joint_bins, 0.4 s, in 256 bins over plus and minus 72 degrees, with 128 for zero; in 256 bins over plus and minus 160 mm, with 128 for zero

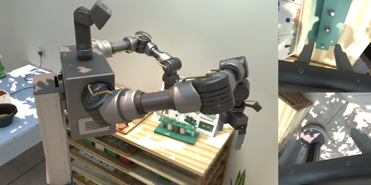R joints 120 42 -115 97 -83 21 141, 533 -354 373, 0 0 -100, 0 -100 0, 110. L joints 91 27 -111 93 -70 -1 110, 539 220 152, 1 1 -100, -72 -69 -1, 45. Torso joints 902. Base. Camera -66 -1075 1029, 27 84 -47, 95 -30 2

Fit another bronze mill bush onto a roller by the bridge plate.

127 128 128 129 129 127 129 255 126 152 126 153 129 117 127 82 134 128 128 128
